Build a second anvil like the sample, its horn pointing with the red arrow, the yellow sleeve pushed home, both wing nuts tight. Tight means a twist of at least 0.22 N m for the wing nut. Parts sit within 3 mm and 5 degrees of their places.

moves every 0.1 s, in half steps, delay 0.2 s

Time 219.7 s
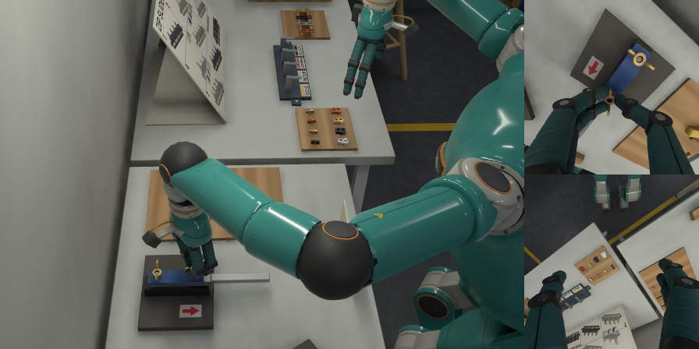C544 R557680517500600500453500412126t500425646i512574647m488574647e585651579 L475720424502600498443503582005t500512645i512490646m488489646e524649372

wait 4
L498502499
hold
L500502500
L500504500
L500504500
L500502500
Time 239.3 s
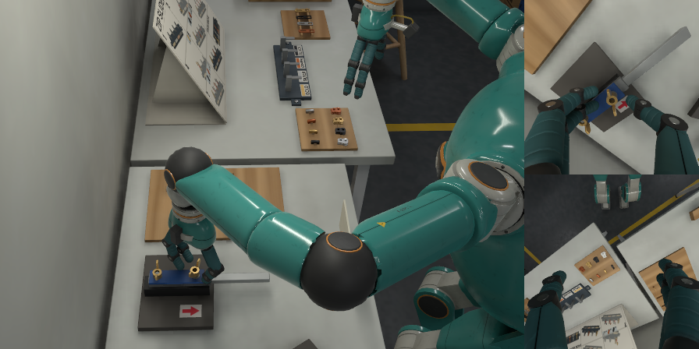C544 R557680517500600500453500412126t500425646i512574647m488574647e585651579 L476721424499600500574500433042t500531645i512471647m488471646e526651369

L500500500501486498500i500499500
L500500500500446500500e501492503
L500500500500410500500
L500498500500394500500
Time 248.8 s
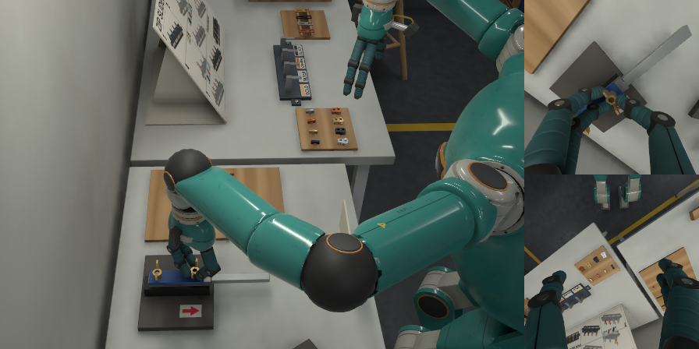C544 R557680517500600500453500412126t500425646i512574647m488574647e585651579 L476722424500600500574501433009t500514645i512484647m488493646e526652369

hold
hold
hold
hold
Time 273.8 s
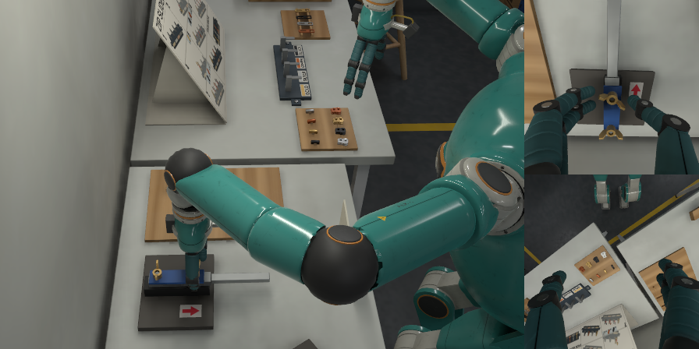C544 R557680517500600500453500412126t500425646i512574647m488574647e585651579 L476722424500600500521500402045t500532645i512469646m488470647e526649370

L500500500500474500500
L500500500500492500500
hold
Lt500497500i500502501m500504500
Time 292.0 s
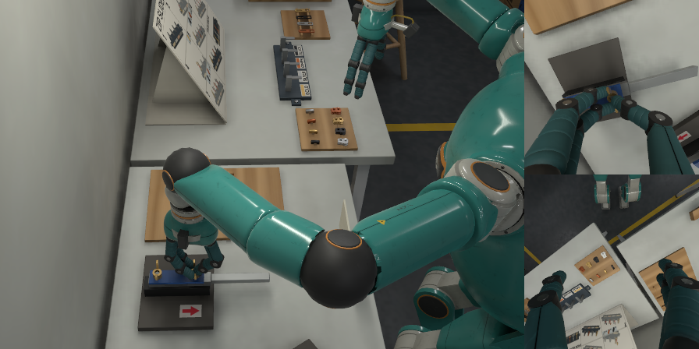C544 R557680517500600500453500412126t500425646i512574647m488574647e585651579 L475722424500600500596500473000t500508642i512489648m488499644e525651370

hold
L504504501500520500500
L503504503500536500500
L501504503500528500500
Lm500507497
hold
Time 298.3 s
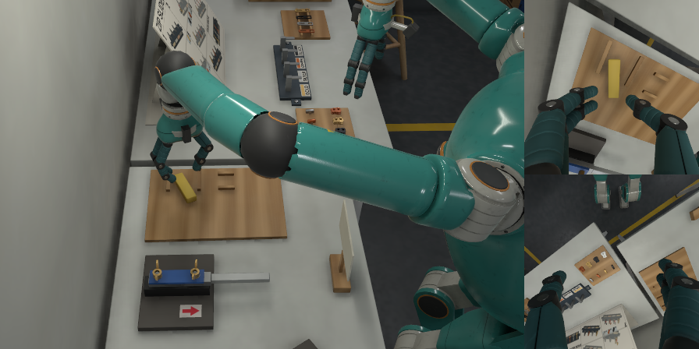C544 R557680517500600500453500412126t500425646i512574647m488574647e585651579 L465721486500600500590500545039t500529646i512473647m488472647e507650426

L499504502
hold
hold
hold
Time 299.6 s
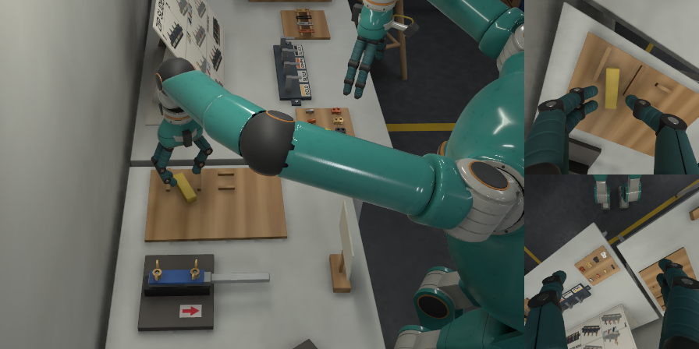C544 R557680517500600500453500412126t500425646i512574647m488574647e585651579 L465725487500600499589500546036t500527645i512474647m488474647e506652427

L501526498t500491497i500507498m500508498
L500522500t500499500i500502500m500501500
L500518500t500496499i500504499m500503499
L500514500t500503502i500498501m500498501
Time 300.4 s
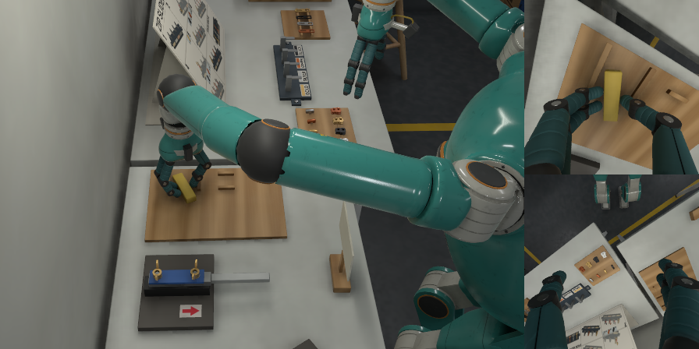C544 R557680517500600500453500412126t500425646i512574647m488574647e585651579 L465733487500600499589500546024t500521645i512480646m488479646e505655427

hold
Lt500504501
Li500497501
Lt500505501
Lt500500501i500501501m500502500
Lt500497501i500503501m500504501
Li500504501
Lt500496500i500505500m500505500
Lt500499499i500502499m500502499
Lt500496498i500504498m500503498
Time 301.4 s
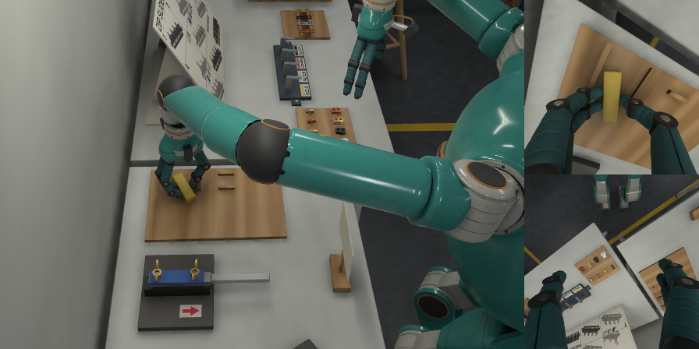C544 R557680517500600500453500412126t500425646i512574647m488574647e585651579 L465733487500600499589500546019t500519645i512482647m488482647e505656427

Lt500492497i500506498m500505498
Li500506498m500506498
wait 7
L500482500
L503464497500498500500
L516450484500488500500
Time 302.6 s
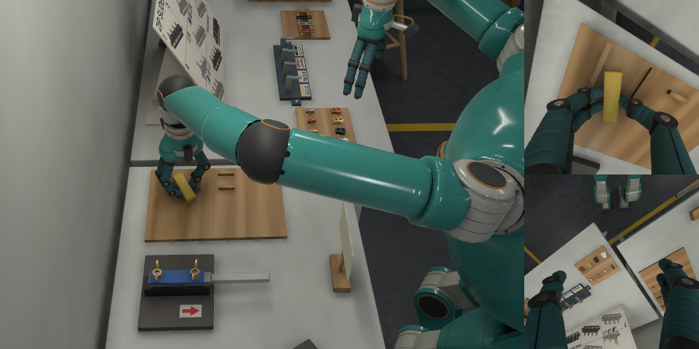C544 R557680517500600500453500412126t500425646i512574647m488574647e585651579 L465734487500600499589500546018t500518645i512482647m488482646e505656427

L531444471500478500500
L542456457500472500500e516452442
L550474447500470500500
L553484444501468498500
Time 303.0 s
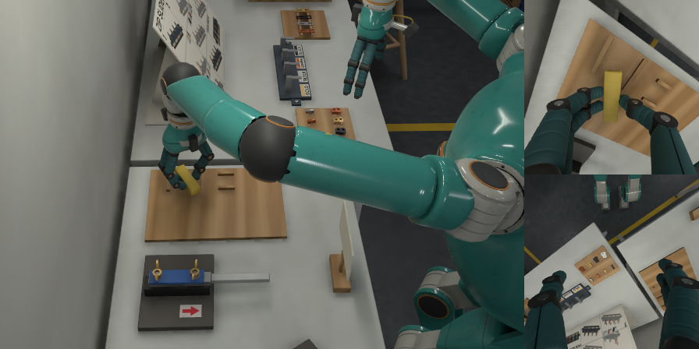C544 R557680517500600500453500412126t500425646i512574647m488574647e585651579 L470722483499600500583501556018t500518645i512482647m488482646e508646418

L554488440501468498500
L555492439500468500500
L557492439498468499500
L557496439499468497500
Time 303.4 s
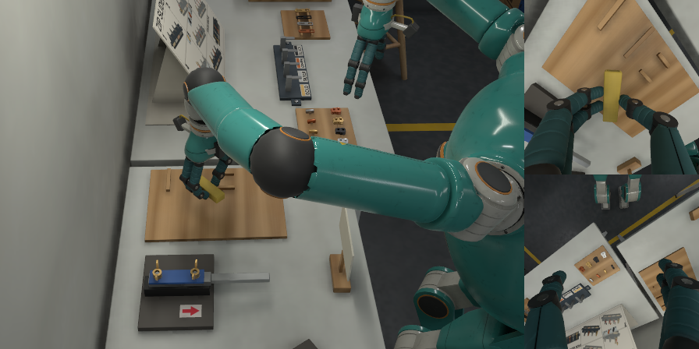C544 R557680517500600500453500412126t500425646i512574647m488574647e585651579 L482719470499600500567500574018t500518645i512482647m488482646e512642401

L555498439499468497500e530494432
L559498440501468498500
L561500445500470500500
L562502447498470499500
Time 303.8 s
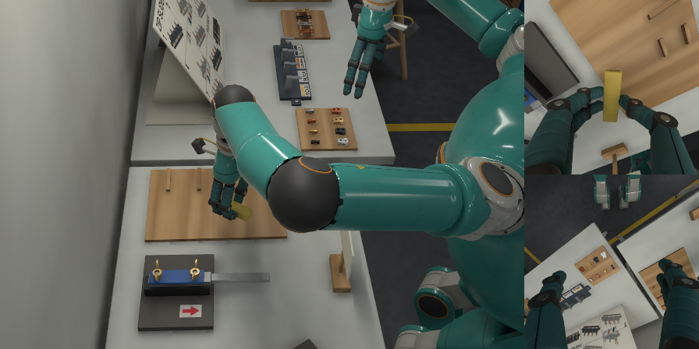C544 R557680517500600500453500412126t500425646i512574647m488574647e585651579 L495718456500600500546500589018t500518645i512482647m488482646e519641385

L564504448499472497500
L564506448501472498500
L565506446498472499500
L560508442498470499500
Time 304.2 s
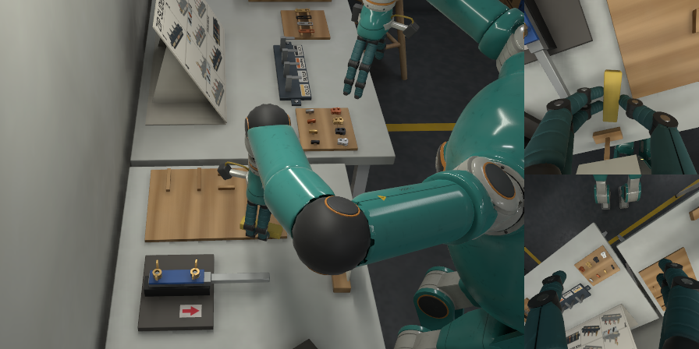C544 R557680517500600500453500412126t500425646i512574647m488574647e585651579 L507718446500600500528500596018t500518645i512482647m488482646e524644375

L551512444501470498500
L528522450501476498500
L505528460498482499500
L496526473498488499500
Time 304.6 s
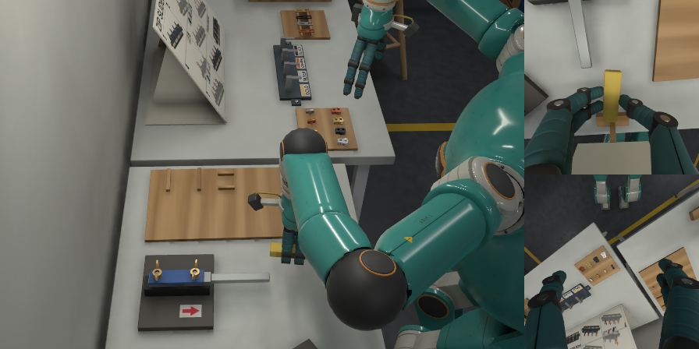C544 R557680517500600500453500412126t500425646i512574647m488574647e585651579 L521721432500600501503499600018t500518645i512482647m488482646e537654358

L497522484
L498512493500498500500
hold
hold
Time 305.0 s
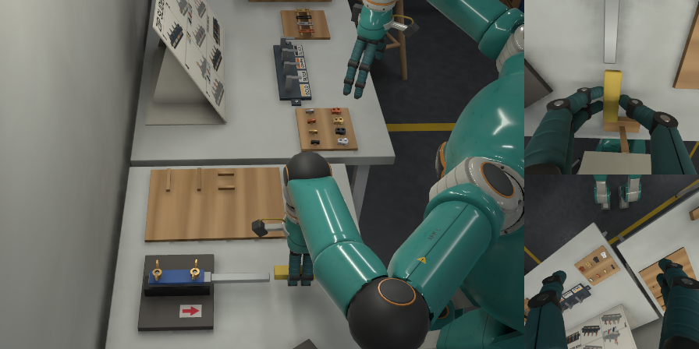C544 R557680517500600500453500412126t500425646i512574647m488574647e585651579 L521726427500600500496500600018t500518645i512482647m488482646e540656355

hold
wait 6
L496502499
L492504497
L492504497500498500500
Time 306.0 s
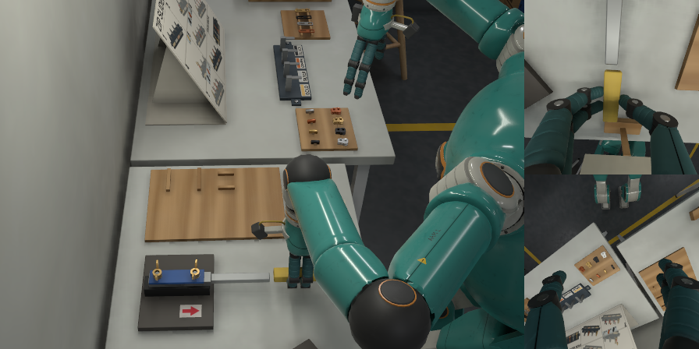C544 R557680517500600500453500412126t500425646i512574647m488574647e585651579 L520726427500600500495500600018t500518645i512482647m488482646e540656355

L495502496
hold
hold
hold
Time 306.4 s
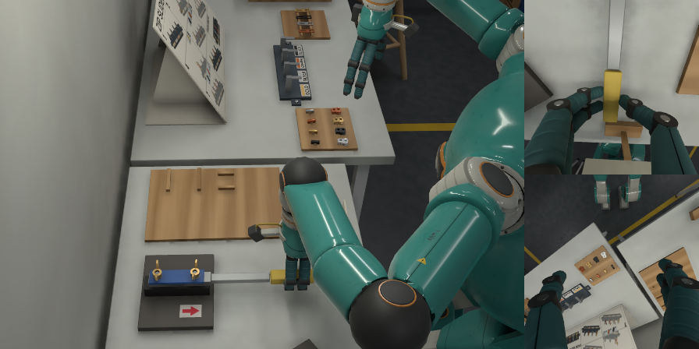C544 R557680517500600500453500412126t500425646i512574647m488574647e585651579 L519727426500600500495500600018t500518645i512482647m488482646e540656355

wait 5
L497500501
L496500501
L496500501
L496500501
L494500500
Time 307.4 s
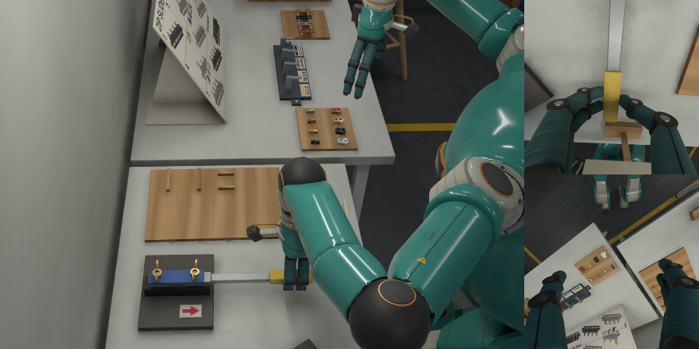C544 R557680517500600500453500412126t500425646i512574647m488574647e585651579 L519727426500600500495500600018t500518645i512482647m488482646e540656355

L492500497
L494500498
L496500499
L496500501
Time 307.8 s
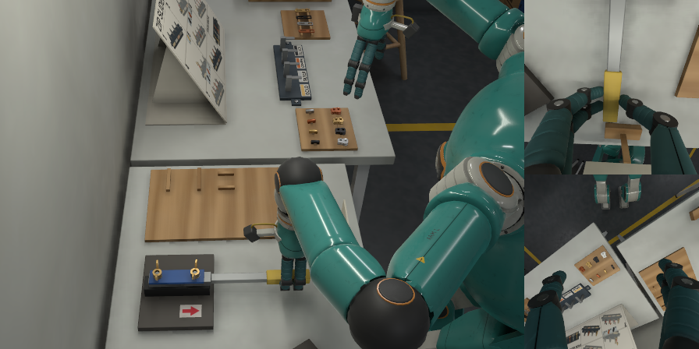C544 R557680517500600500453500412126t500425646i512574647m488574647e585651579 L517727426500600500495500600018t500518645i512482647m488482646e539656356

hold
hold
L501500498
hold
hold
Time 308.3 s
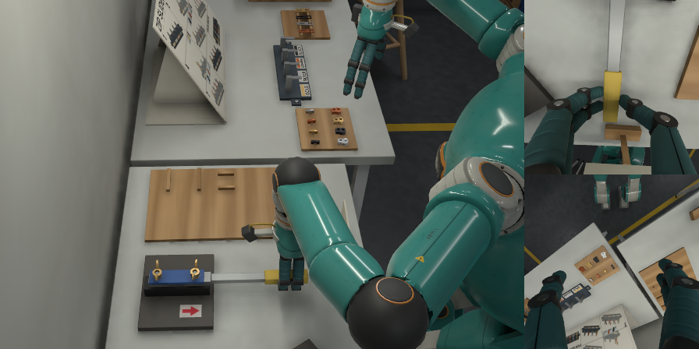C544 R557680517500600500453500412126t500425646i512574647m488574647e585651579 L517727426500600500495500600018t500518645i512482647m488482646e539656356

hold
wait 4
L496500501
L491500501i500506498m500505499
L485500499
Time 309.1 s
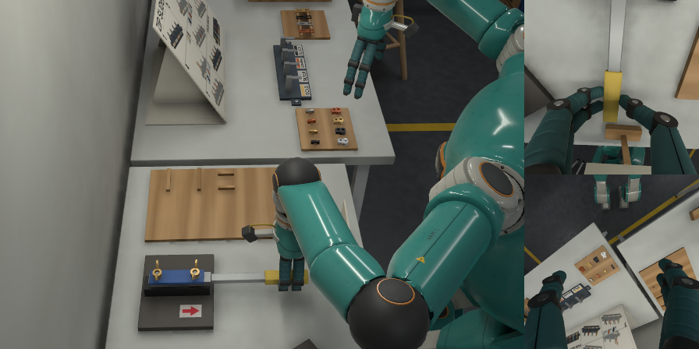C544 R557680517500600500453500412126t500425646i512574647m488574647e585651579 L516727426500600500495500600018t500518645i512482647m488482646e539656356

L482500498
L481500500
L481500500
L481500500
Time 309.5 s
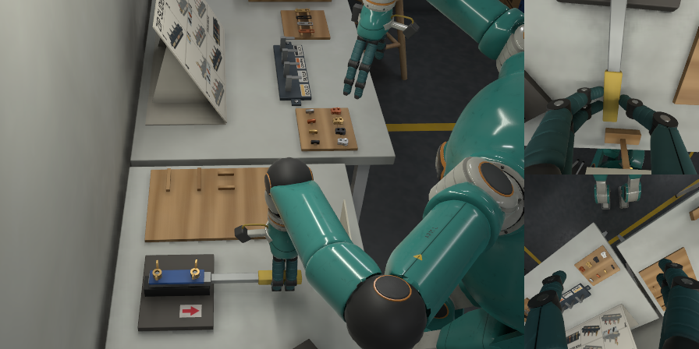C544 R557680517500600500453500412126t500425646i512574647m488574647e585651579 L513727426500600500495500600018t500518645i512482647m488482647e538655357

L481500500
L479500499
L479500499
L483500500
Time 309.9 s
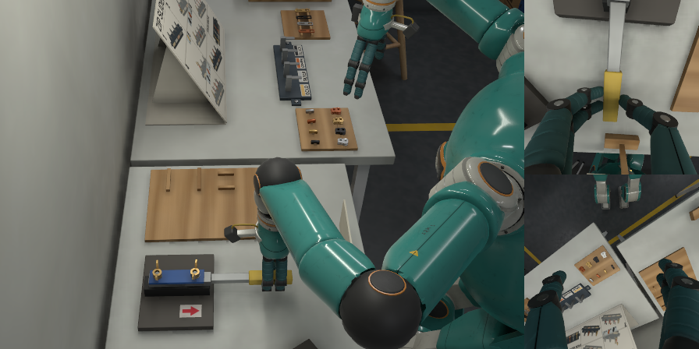C544 R557680517500600500453500412126t500425646i512574647m488574647e585651579 L508727425500600500495500600018t500518645i512482647m488482647e537654358

L487500500
L492500499
L494500500
hold
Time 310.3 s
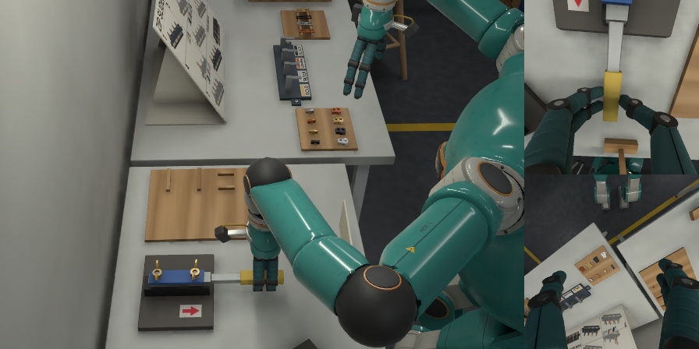C544 R557680517500600500453500412126t500425646i512574647m488574647e585651579 L505727425500600500495500600018t500518645i512482647m488482647e536654359

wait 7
L498500499t500490497i500508497m500507498
L496500501t500483493i500514495m500512496
L494500500t500478489i500518492m500517493
L492498499
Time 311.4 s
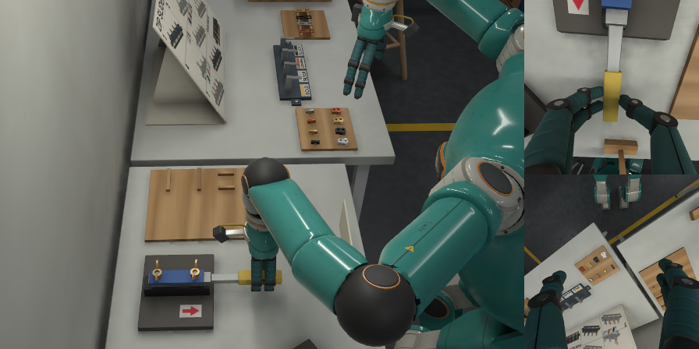C544 R557680517500600500453500412126t500425646i512574647m488574647e585651579 L505727425500600500495500600018t500517645i512483647m488482647e536654359

L490498499i500519492m500518493
L492500499t500478490
L492500499
L492500499
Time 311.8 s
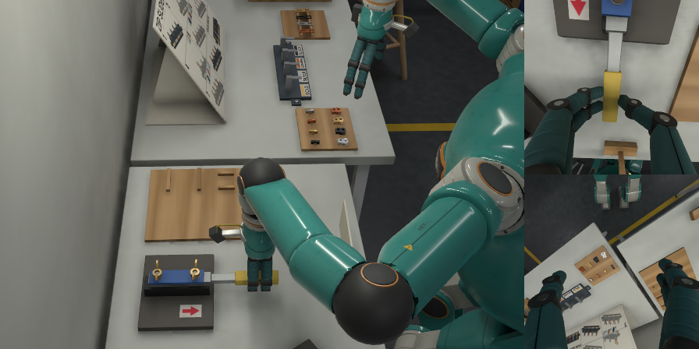C544 R557680517500600500453500412126t500425646i512574647m488574647e585651579 L503727425500600500494500600016t500516645i512483646m488483646e535653359

L492500499
L494500500
L496500501
L496500499
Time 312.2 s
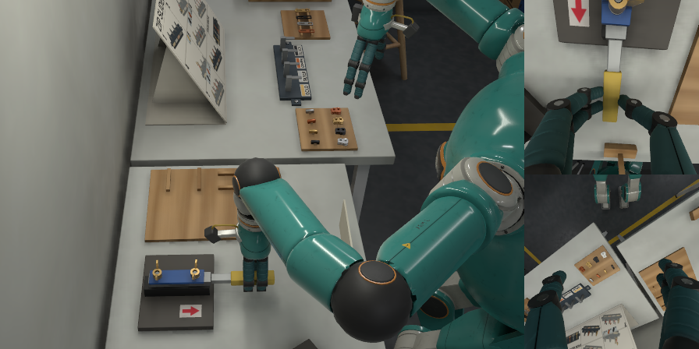C544 R557680517500600500453500412126t500425646i512574647m488574647e585651579 L501727425500600500495500600016t500516645i512483646m488483646e534653360

hold
hold
L498500499
L494500500
hold
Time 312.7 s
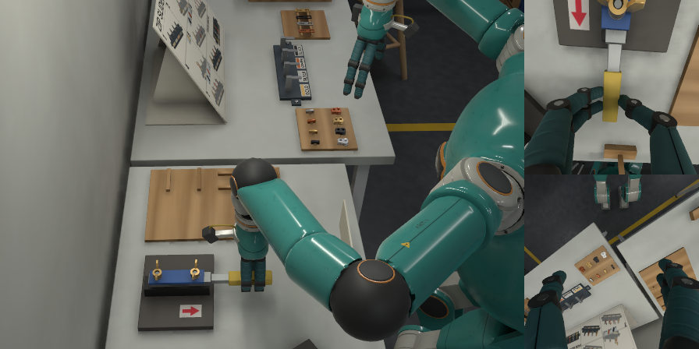C544 R557680517500600500453500412126t500425646i512574647m488574647e585651579 L500727425500600500495500600016t500516645i512483646m488483646e534653360

hold
hold
L494500500
hold
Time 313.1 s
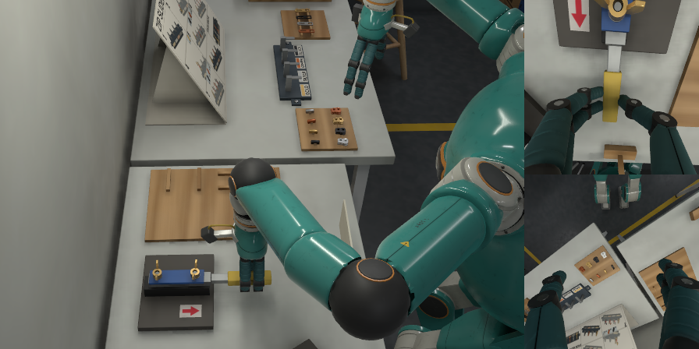C544 R557680517500600500453500412126t500425646i512574647m488574647e585651579 L500727425500600500495500600016t500516645i512483646m488483646e534653360

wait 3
L492498497
hold
hold
L492500499
L489500501
hold
hold
L487498500
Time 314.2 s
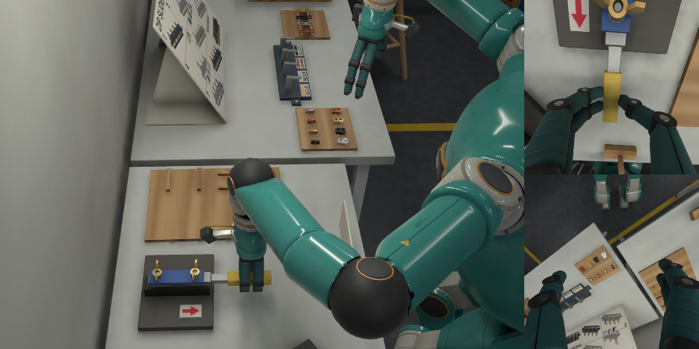C544 R557680517500600500453500412126t500425646i512574647m488574647e585651579 L500727425501600500495500600016t500516645i512483646m488483646e534653361

L485498499
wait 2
L492500499
L498500499
L500500500
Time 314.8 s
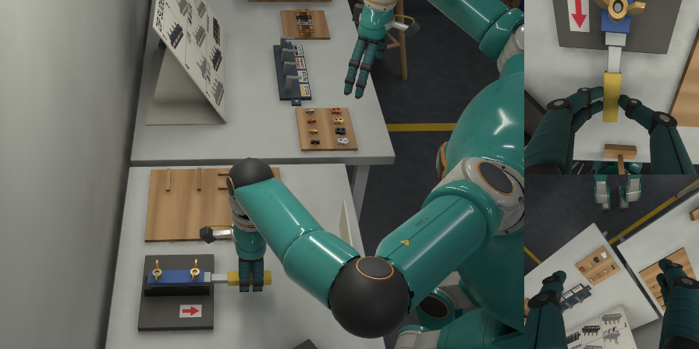C544 R557679517500600500453500412126t500425646i512574647m488574647e585651579 L500727425501600500495500600016t500516645i512483646m488483646e534653361

L503498499
hold
hold
L503500499
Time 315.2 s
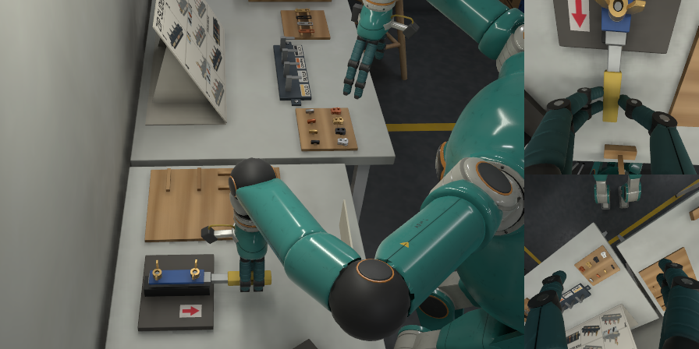C544 R556680517500600500453500412126t500425646i512574647m488574647e585651579 L500727425500600500495500600016t500516645i512483646m488483646e534653360

L504500499
hold
hold
hold
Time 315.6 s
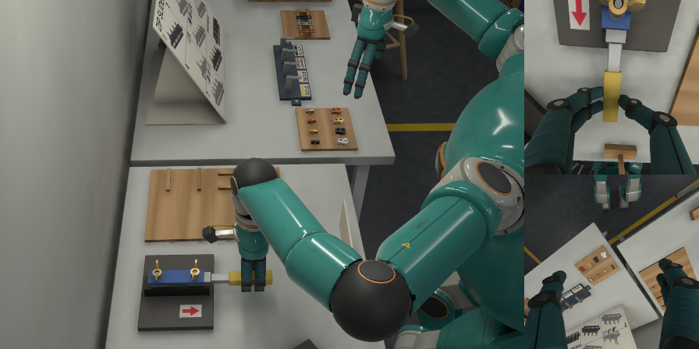C544 R557680517500600500453500412126t500425646i512574647m488574647e585651579 L501727425500600500495500600016t500516645i512483646m488483646e534653360

L504500501
L508500501
L512500502
L514500503
L513500500
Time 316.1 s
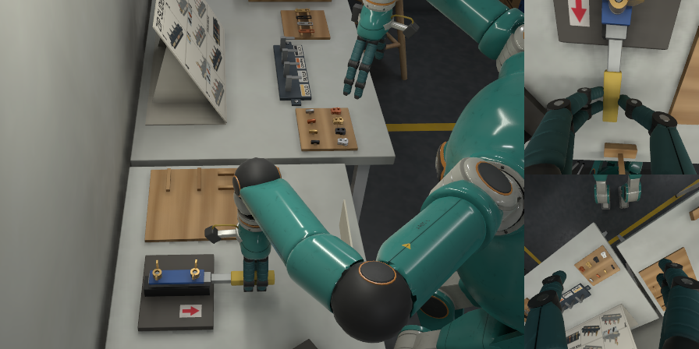C544 R557680517500600500453500412126t500425646i512574647m488574647e585651579 L502727425500600500494500600016t500516645i512483646m488483646e535653360

L509500499
L504500499
hold
L498500499
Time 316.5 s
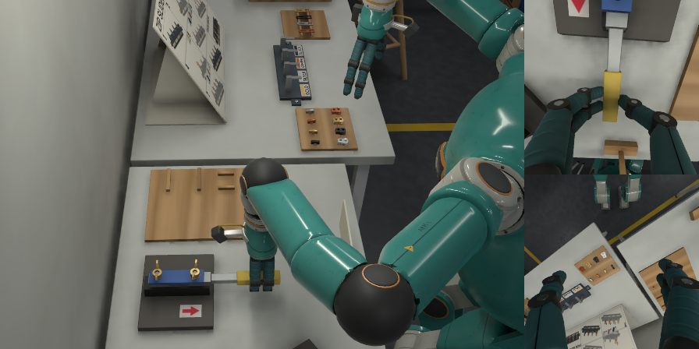C544 R557680517500600500453500412126t500425646i512574647m488574647e585651579 L504727425500600500495500600016t500516645i512483646m488483646e536654359

L494500500
L490500499
L490500499
L490500499
L492500499
